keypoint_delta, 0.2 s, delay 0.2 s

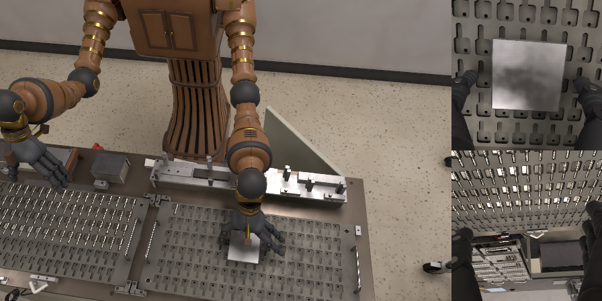R -532 776 415, -4 94 -33, 99 -1 -13, 126, tips 0 -75 145, 23 74 147, 0 74 147, -23 74 147. L 36 920 280, -5 94 -34, -99 0 14, 114, tips 0 67 145, 23 -102 129, 0 -65 147, -23 -102 129. Camera 1758, -2 84 55, 100 2 0

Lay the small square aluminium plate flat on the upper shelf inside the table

R500500500 L500510501504499498495499500t500500500i500500500m500500500r500500500
